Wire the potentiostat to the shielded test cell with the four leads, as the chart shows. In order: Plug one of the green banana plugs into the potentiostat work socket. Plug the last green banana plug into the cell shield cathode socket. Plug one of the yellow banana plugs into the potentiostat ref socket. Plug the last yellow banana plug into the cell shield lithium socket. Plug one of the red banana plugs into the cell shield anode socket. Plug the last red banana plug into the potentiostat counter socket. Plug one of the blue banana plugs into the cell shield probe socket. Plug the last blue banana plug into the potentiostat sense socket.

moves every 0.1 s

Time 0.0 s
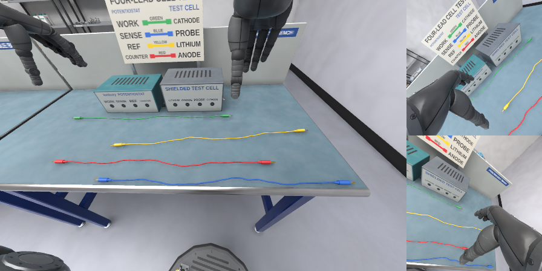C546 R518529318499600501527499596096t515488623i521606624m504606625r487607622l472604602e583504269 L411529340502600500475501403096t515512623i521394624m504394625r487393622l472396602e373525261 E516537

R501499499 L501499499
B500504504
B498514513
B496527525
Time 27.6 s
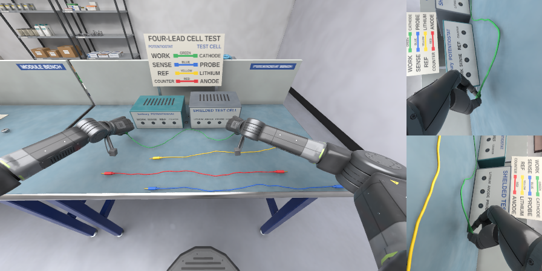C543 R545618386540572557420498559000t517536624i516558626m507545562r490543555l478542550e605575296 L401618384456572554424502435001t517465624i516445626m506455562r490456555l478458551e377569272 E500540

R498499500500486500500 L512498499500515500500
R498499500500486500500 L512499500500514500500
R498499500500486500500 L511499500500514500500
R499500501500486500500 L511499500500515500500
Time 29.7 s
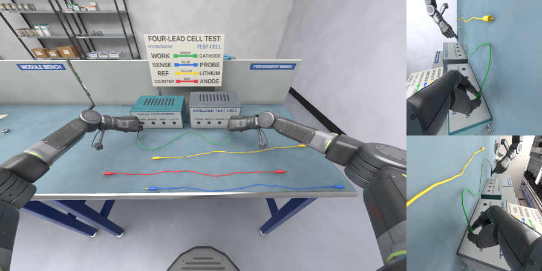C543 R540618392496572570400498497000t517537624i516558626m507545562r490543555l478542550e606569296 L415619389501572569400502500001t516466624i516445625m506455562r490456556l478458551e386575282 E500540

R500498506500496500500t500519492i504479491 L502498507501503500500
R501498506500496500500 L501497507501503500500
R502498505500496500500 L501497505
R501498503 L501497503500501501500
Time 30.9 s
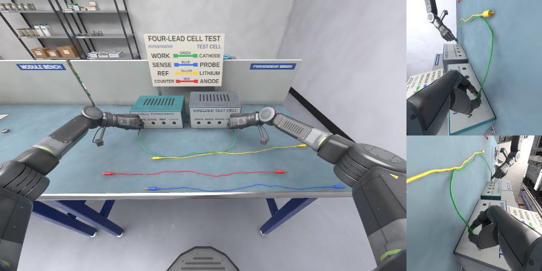C543 R540618395492572569400498491000t515537624i518558626m507545562r490543555l478542550e603571298 L416618393504572570400501504001t516466624i516445625m506455562r490456556l478458551e390575287 E500540

R500498498501504500500
R500498499501505500500 L500499500
R500498499501505500500
R499499498501505500500 L501498501
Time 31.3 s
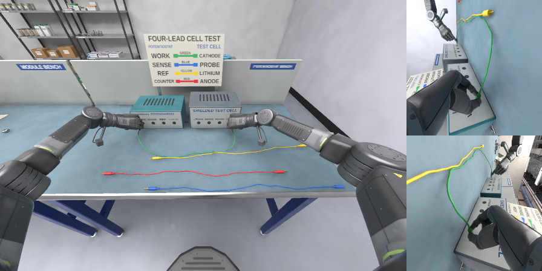C543 R540618395497571570400498497000t516537624i518558626m507545562r490543555l478542550e604569297 L415618393504572570400501504001t516466624i516445625m506455562r490456556l478458551e390575287 E500540

R500499499502505500500
R499499499502505500500 L501498500
R500499499501505500500t506519493 L501498500
R499499499501505500500 L501498501
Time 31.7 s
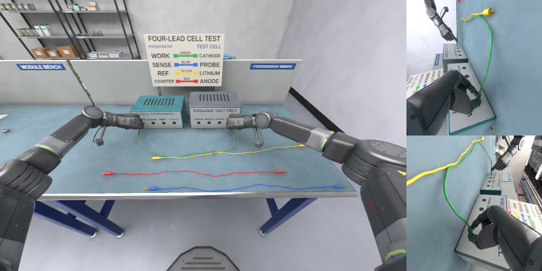C543 R540618395502570572400499505000t516537624i518558626m507545562r490543555l478542550e605567298 L416618394504572570400501504001t516466624i516445625m506455562r490456556l478458551e391575288 E500540

R500499499501506500500e499487503 L501499501
R499499498501506500500 L501499501
Lt500480492
hold
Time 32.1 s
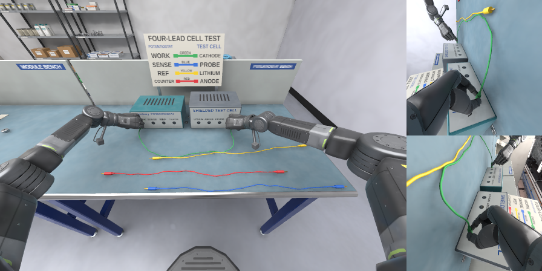C543 R540618395507569572401498512000t519536624i518558626m507545562r490543555l478542550e604562298 L416618394504572570400502504001t516466624i516445625m506455562r490456556l478458551e392575288 E500540

hold
hold
hold
hold
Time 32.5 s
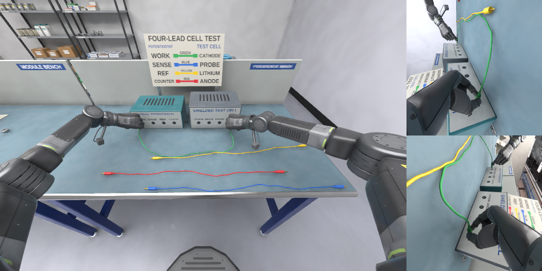C543 R540618395508569572401499512000t519536624i518557626m507545562r490543555l478542550e604562298 L416618394504572570400501504001t516466624i516445625m506455562r490456556l478458551e392575288 E500540

L501499500
L501499501
Rt501520492i501480492 L500498502t500478492i504522490
L500498502t500474489i505526487
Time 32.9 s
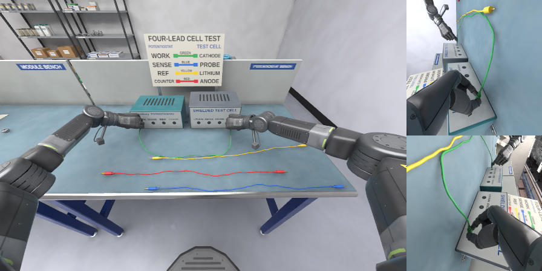C543 R540618395508569572401499512000t520536624i517557625m507545562r490543555l478542550e604562299 L416618395504572569400501504001t516466624i516445626m506455562r490456556l478458551e392575289 E500540

L500499502t501470487i506530484
L501499503t502467484i506533481
L501498504t503463481i508536477
L501498503t504460477i509539473
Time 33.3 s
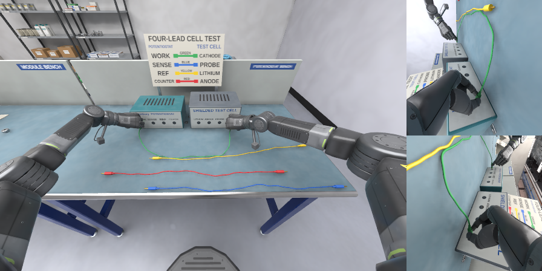C543 R540618395508569572401499512000t520536624i516557626m507545562r490543555l478542550e604562299 L415618396504572569400501504000t516465624i516445625m506455562r490456556l478458551e394575290 E500540

Rt499520492i503481492 L501498503t504460478
hold
L501499503t504461478
L501499503
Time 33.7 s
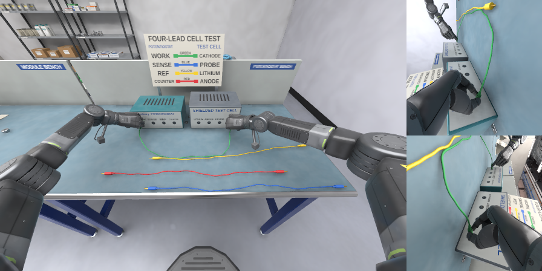C543 R540618395508569572401499512000t519536624i516557626m507545562r490543555l478542550e604562299 L415618397504572569400501504000t516464624i516445625m506455562r490456556l478458551e395575291 E500540

L501499504
L501499504
L501499505
L501499506
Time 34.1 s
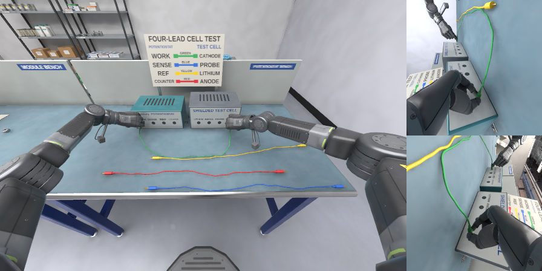C543 R540618395508569572401499512000t519536624i516557626m507545562r490543555l478542550e604562299 L415618398504572569400502504000t516464623i516445625m506455562r490456556l478458551e396575293 E500540

Rt499520493
hold
L502499503
hold
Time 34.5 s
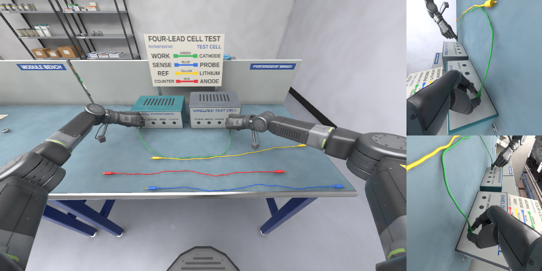C543 R540618395508569572401499512000t518536624i516557626m507545562r490543555l478542550e604562299 L415618398504572569400501504000t516464623i516445625m506455562r490456556l478458551e396574293 E500540

Rt499520492
hold
hold
hold
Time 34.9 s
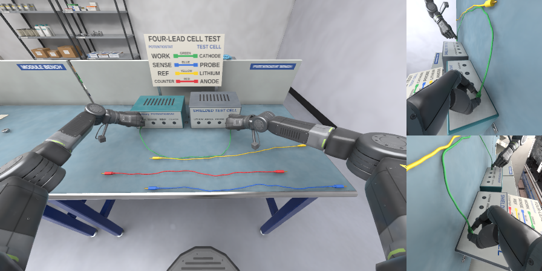C543 R540618395508569572401499512000t517536624i516557626m507545562r490543555l478542550e604562299 L416618398504572569400501504000t516464623i516445625m506455562r490456556l478458551e397574293 E500540

L501499501
L501499500
L501499499
L501499498
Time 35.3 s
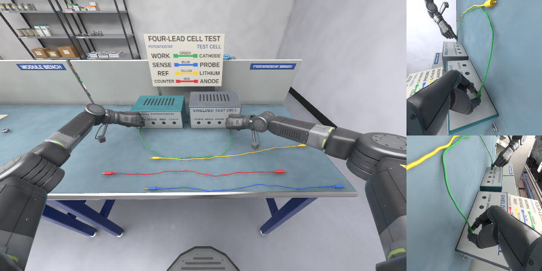C543 R540618395507569572401499512000t516536624i516557626m507545562r490543555l478542550e604562299 L415618398504572569400501504000t516464623i516445625m506455562r490456556l478458551e396574292 E500540

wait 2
Lt503465482i508537477
Lt503466483i508536478r500500499
Lt501473488i506530484m500499499l500500499
Lt500480493i504522490r499499498
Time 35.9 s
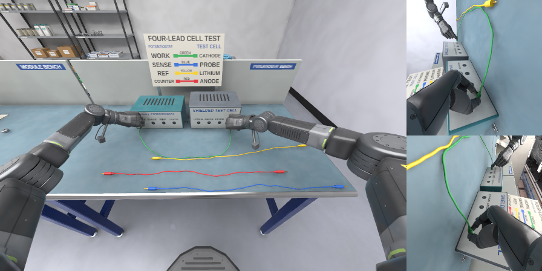C543 R540618395507569572401499512000t516536624i516557626m507545562r490543555l478542550e604562298 L415618397504572570400501504000t516465624i516445625m506455562r490457556l478458551e395575292 E500540

Lt500482494i504520491r499500499
Lm500501500
hold
R501499499500499500500
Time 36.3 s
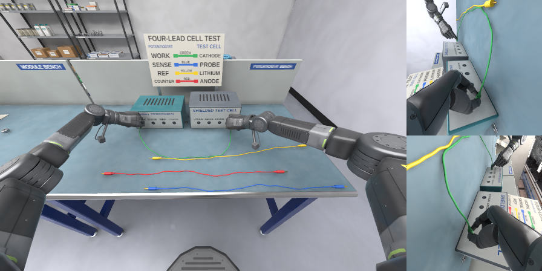C543 R540618395507569572401499512000t516536624i516557626m507545562r490543555l478542550e604562298 L415618397504572570400501504001t515466624i516445625m507455562r489457555l478458550e395575292 E500540

R502499499500496500500
R502499499499494500500e500506499 L501499498
R502499498498493500500
R501498499499493500500
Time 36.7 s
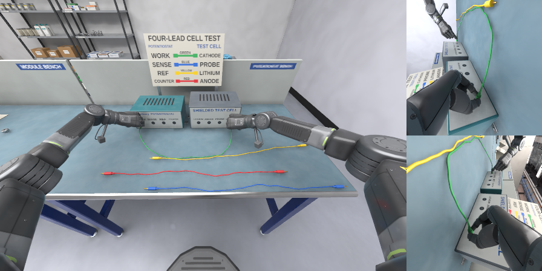C543 R540618395502570572400499504000t516536624i516557626m507545562r490543555l478542550e605564298 L415618397504572570400501504001t515466624i516445625m507455562r489457555l478458550e395575291 E500540

R501498499499493501500t499520492
R502498499499493501500
R502498499499493500500
R501499499499494500500
